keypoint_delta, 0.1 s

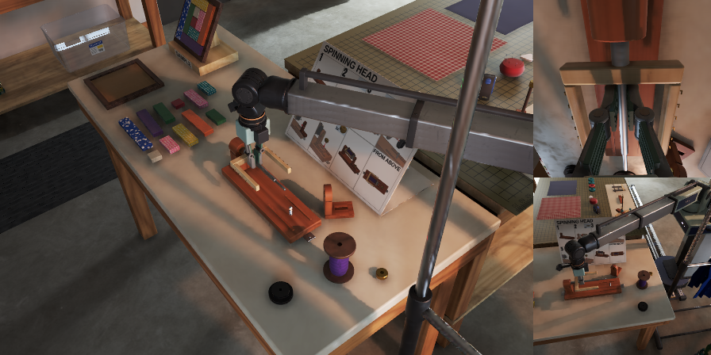R -96 910 1006, -5 100 0, 82 4 58, 8. Camera 1011, -5 70 72, 100 7 0

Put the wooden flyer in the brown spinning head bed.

R496499506506500505492500495
